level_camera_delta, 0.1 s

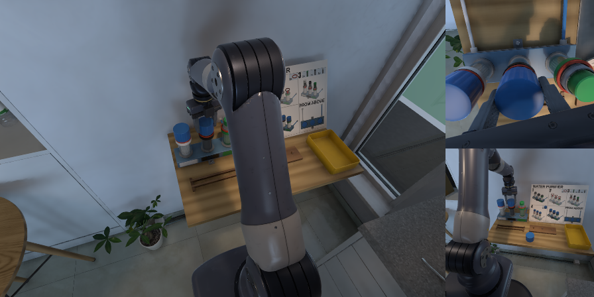R -62 558 581, 0 100 0, 87 0 50, 57. Base. Head -17 50. Camera 719, 0 76 65, 100 0 0

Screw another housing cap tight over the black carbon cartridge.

R500500501500500500514 B500500500
